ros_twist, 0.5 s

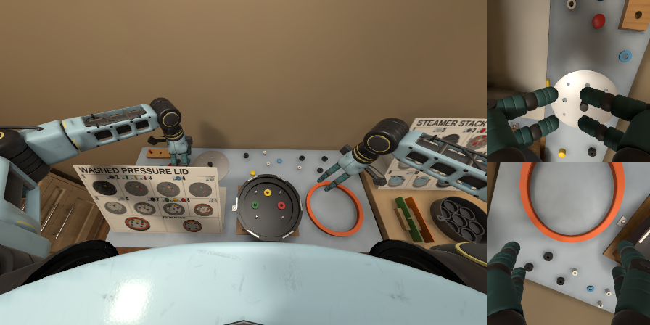R 364 -336 154, 0 0 -100, -48 88 0, 112, tips 19 -66 131, 19 66 131, -19 66 131, -19 -66 131. L 448 231 127, -10 4 -99, 99 10 -9, 20, tips 19 18 109, 19 -18 109, -19 -18 109, -19 18 109. Base. Head 0 60. Camera 120 -1 679, 49 0 -87, 0 -100 0

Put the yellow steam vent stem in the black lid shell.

right_twist: {linear: {x: 0.000, y: 0.000, z: 0.000}, angular: {x: 0.00, y: 0.00, z: 0.00}}
right_gripper: {position: 0.112}
right_thumb: {thumb_x: 0.000, thumb_y: 0.000, thumb_z: 0.000}
right_index: {index_x: 0.000, index_y: 0.000, index_z: 0.000}
right_middle: {middle_x: 0.000, middle_y: 0.000, middle_z: 0.000}
right_ring: {ring_x: 0.000, ring_y: 0.000, ring_z: 0.000}
left_twist: {linear: {x: -0.038, y: -0.029, z: -0.120}, angular: {x: 0.01, y: 0.02, z: 0.00}}
left_gripper: {position: 0.020}
left_thumb: {thumb_x: 0.000, thumb_y: 0.000, thumb_z: 0.000}
left_index: {index_x: 0.000, index_y: 0.000, index_z: 0.000}
left_middle: {middle_x: 0.000, middle_y: 0.000, middle_z: 0.000}
left_ring: {ring_x: 0.000, ring_y: 0.000, ring_z: 0.000}
cmd_vel: {linear: {x: 0.000, y: 0.000}, angular: {z: 0.000}}
head: {pan: 0.00, tilt: 0.00}
